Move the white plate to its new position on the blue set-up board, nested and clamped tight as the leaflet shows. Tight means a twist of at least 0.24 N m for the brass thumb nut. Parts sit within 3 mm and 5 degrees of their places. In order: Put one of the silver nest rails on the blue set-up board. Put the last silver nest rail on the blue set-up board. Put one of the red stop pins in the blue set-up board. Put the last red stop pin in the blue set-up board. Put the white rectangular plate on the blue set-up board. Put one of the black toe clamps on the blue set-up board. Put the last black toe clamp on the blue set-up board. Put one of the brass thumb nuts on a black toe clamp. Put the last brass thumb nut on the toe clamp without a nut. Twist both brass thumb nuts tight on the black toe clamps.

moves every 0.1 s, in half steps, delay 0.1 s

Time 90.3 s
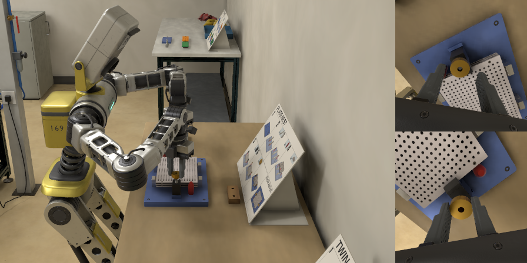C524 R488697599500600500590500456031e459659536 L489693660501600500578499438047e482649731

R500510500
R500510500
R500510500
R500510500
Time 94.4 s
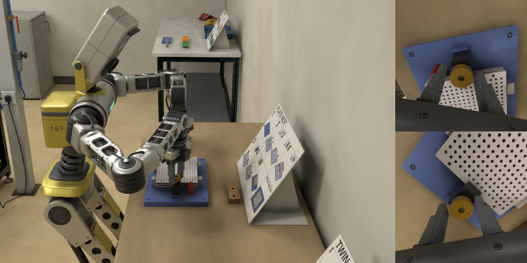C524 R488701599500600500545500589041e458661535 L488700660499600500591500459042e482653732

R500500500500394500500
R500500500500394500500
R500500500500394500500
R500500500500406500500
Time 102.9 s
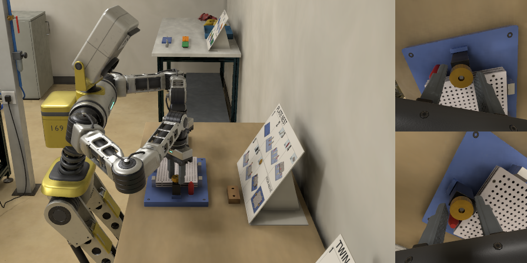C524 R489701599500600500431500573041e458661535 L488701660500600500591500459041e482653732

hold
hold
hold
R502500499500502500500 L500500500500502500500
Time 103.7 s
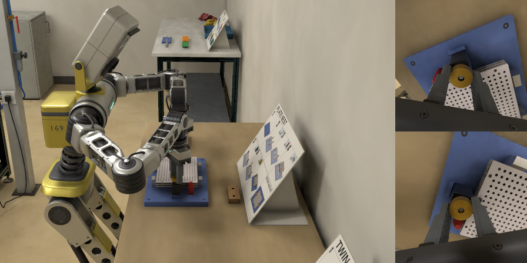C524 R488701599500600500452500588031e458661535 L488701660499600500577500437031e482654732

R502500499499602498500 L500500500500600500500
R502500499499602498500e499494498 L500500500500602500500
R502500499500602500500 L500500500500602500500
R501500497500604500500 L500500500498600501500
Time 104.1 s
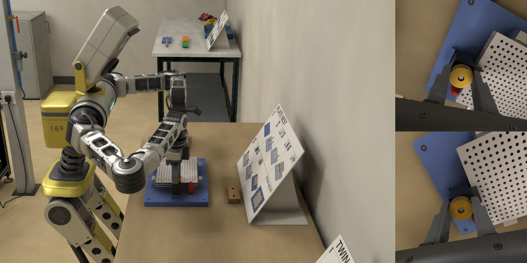C524 R488701599500600500525500597031e458661535 L488701660499600500513500401031e482654732

R501500497500604500500 L500500500498600501500
R501500497498604501500 L500500500498602501500
R501500497498604501500 L500500500498602501500
R501500497500602500500 L500500500498602501500
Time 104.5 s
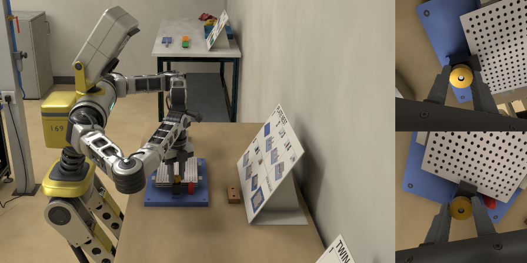C524 R488701599500600500586500551031e458661535 L488701660499600500440500420031e482655731

R501500497498602501500 L500500500498602501500
R501500497498604501500e499496498 L500500500498602501500
R501500497500604500500 L500500500498602501500
R501500497500604500500 L500500500498602501500
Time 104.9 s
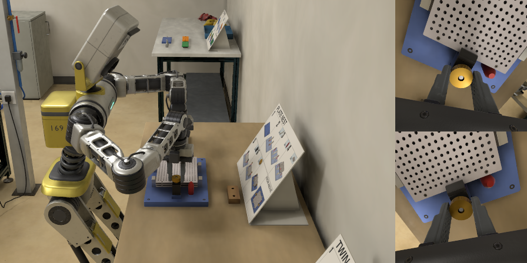C524 R488701599500600500597500476031e458661535 L488701660500600500401500486031e482655731

R499500498498604501500 L500500500500600500500
R499500498498602501500 L498500501500600500500
R499500498500602500500 L498500501500602500500
R499500498500602500500e500492500 L500500500500602500500
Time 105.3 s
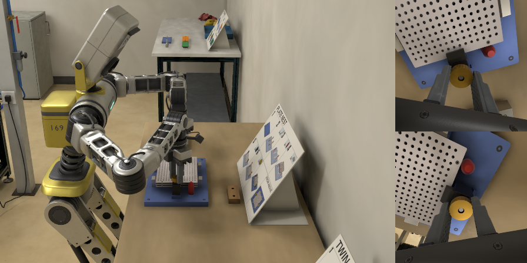C524 R489701599500600500552500415031e458661535 L488701660500600500419500559031e482655732

R499500498498602501500 L500500500500602500500
R499500498500602500500 L500500500500602500500
R499500498500602500500 L498500501498602501500
R499500498498602501500 L498500501498602501500
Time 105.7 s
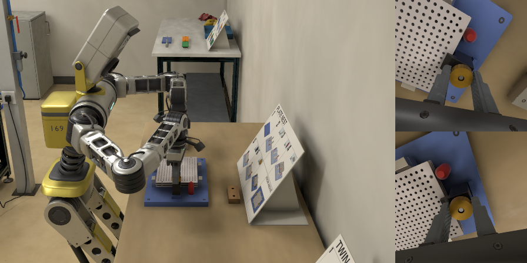C524 R489701599500600500477500403031e458661535 L488701660500600500484500599031e482656731

R499500498498602501500 L498500501500602500500e500494500
R499500498500602500500 L498500501500602500500
R499500498500602500500 L498500501498602501500
R500500500498600501500 L498500501498600501500
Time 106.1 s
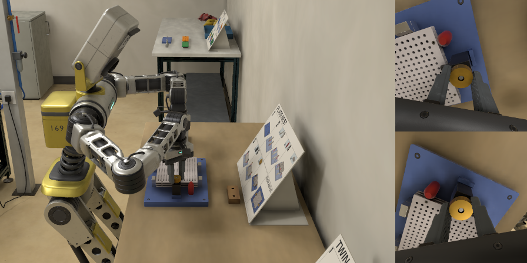C524 R489701599500600500415500447031e458661535 L488701660500600500558500582031e482655731

R500500500498576501500 L498500501500576500500
R500500500500544500500 L498500501500544500500
R500500500500520500500 L498500501501520502500
hold
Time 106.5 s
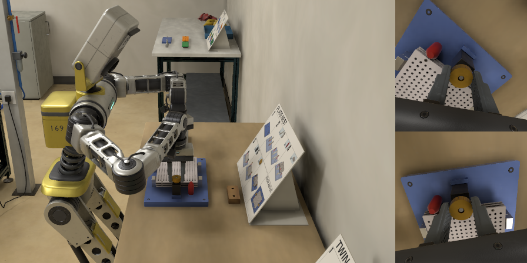C524 R488701599500600500400500492031e458661535 L488701660500600500589500546031e482656732

L498500501500502500500
hold
R500500500500500500514 L498500501501500502514
R500500500500500500510 L498500501500498500510
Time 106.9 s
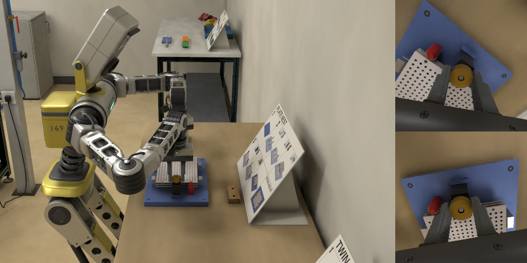C524 R488701599500600500400500493031e458662535 L488701660500600500590500544031e482656732

L500500500500498500500
hold
R500500500500498500500
R500500500500478500500 L500500500500478500500
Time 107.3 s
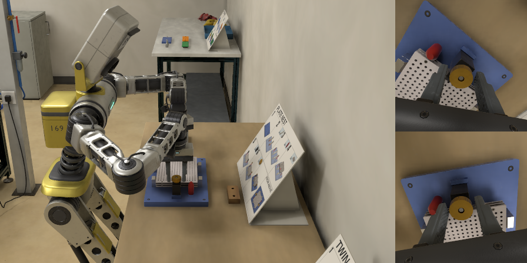C524 R489701599500600500400500493041e458662535 L488701660499600500590500545041e482656732

R500500500500450500500 L500500500500450500500
R500500500500426500500 L500500500500424500500
R500500500500408500500e499494498 L500500500500408500500
R500500500500400500500 L500500500500402500500
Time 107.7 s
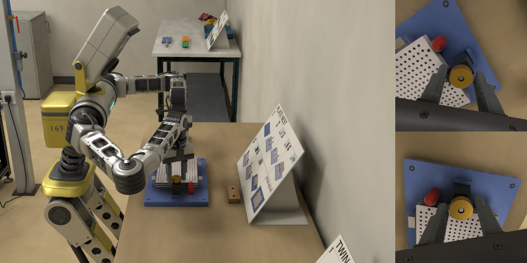C524 R489701599500600500412500452041e458662535 L488701660500600500562500578041e482656732

R500500500500398500500 L500498500500398500500
R500500500500398500500 L500498500500398500500
R500500500500398500500 L500500500500398500500
R500500500500398500500 L500502500501398502500e500494500
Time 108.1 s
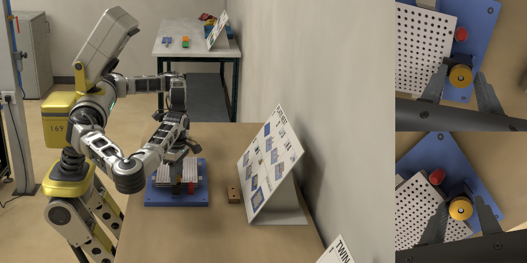C524 R489701599500600500472500404041e458661535 L488701660500600500490500599041e482656732

R500500500500400500500 L500502500501398502500
R500500500500400500500 L500500500500398500500
R500500500500398500500 L500500500500400500500
R500500500500398500500 L500498500500400500500
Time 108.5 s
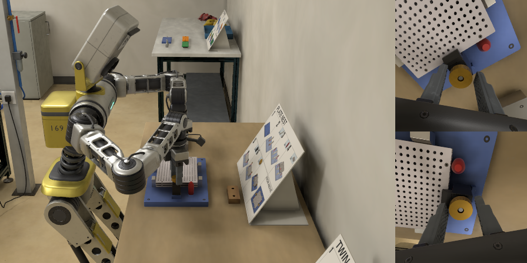C524 R488701599500600500547500412041e458661535 L488701660499600500423500564041e482655732

R500500500500398500500e499494498 L500498500502398499500
R500500500500398500500 L500500500502398499500
R500500500500398500500 L500500500500398500500
R500500500500398500500 L500500500500398500500
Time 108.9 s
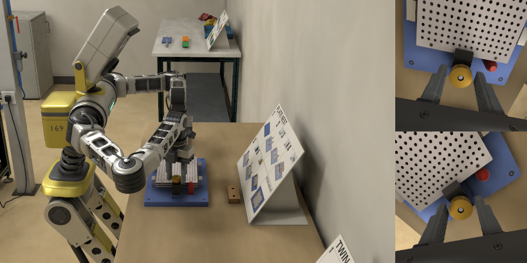C524 R489701599500600500595500470041e458661535 L488701660500600500400500491041e482655732

R500500500500400500500 L500500500500400500500
R500500500501400502500 L500500500500400500500
R500500500500398500500 L500500500500398500500
R500500500500398500500 L500500500501398502500e500494500
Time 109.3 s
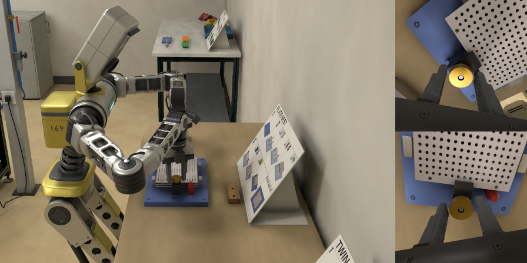C524 R489701599500600500589500545041e458661535 L488701660500600500435499424041e482655732

R500500500500398500500 L500500500501398502500
R500500500500398500500 L500500500502398499500
R500500500500398500500 L500502500502398499500
R500500500500400500500 L500500500500400500500
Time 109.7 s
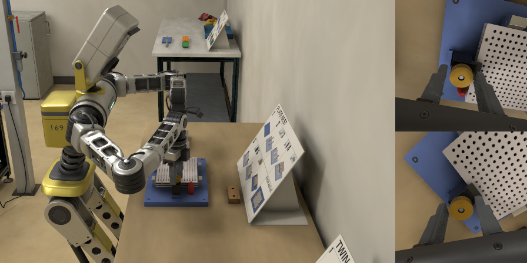C524 R488701599500600500531500595041e458661535 L488701660499600500507500400041e482654732

R500500500500400500500 L500500500500400500500
R500500500500398500500e499494498 L500500500500398500500
R500500500500400500500 L500500500500400500500
R502500499500424500500 L500500500501424502500
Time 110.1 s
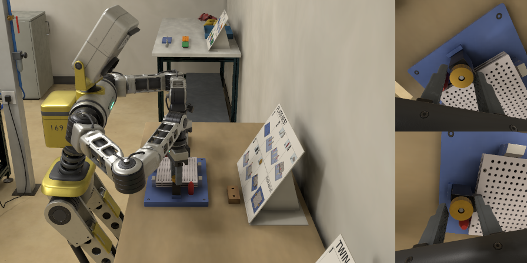C524 R488702599500600500456500590041e458661535 L488701660500600500575500434041e482655732

R500500500500456500500 L500500500501456502500
R500500500500480500500 L500500500500480500500
hold
hold
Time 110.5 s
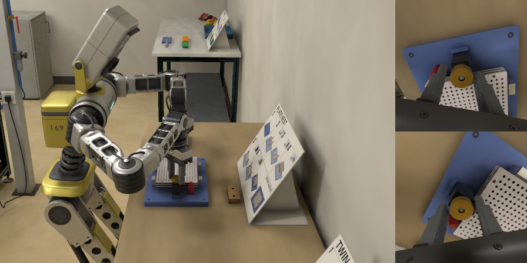C524 R489701599500600500431500572041e458661535 L488701660499600500591500459041e482655732

R500500500500500500460 L500500500500500500460
hold
hold
hold
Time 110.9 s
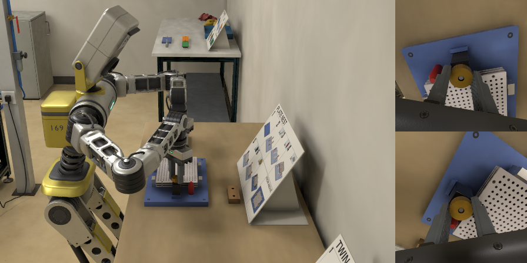C524 R488701599500600500431500572031e458661535 L488701660500600499591500459031e482655732

R502500499500502500500 L500500500500502500500
R502500499500524500500 L500500500500522500500
R502500499498550501500 L500500500500550500500
R502500499498574501500 L498500501500576500500
R502500499499594498500 L498500501500592500500
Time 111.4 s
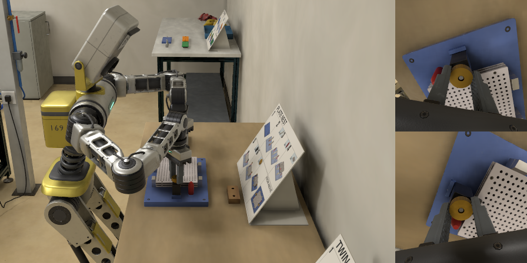C524 R488702599499600500445500584030e458661535 L488701660499600499582500443031e482655732

R501500497499602498500 L498500501500600500500
R501500497499602498500 L500500500500602500500e501494497
R501500497499602498500e500492500 L500500500500602500500
R501500497500604500500 L498500501500602500500
